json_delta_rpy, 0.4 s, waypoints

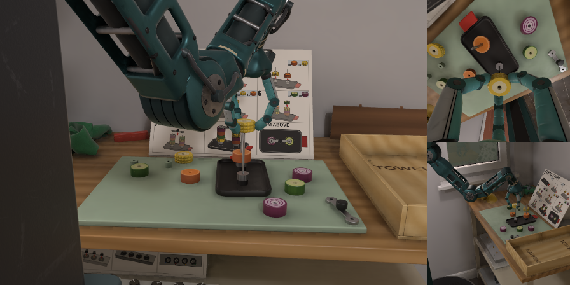R 532 -204 145, 0 0 -100, -91 -42 0, 37, tips 0 -25 152, 24 14 152, -24 14 152. Camera -232 -166 331, 96 3 -28, 3 -100 0

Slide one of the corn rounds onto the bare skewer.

{"arm": {"position": {"x": -0.5, "y": 0.0, "z": -8.0}, "rotation": {"roll": -0.1, "pitch": 0.0, "yaw": 0.3}, "grip": 0.15, "thumb": {"thumb_x": 0.0, "thumb_y": 11.7, "thumb_z": -4.5}, "index": {"index_x": -15.2, "index_y": -8.6, "index_z": -6.4}, "middle": {"middle_x": 15.6, "middle_y": -8.3, "middle_z": -6.8}}}
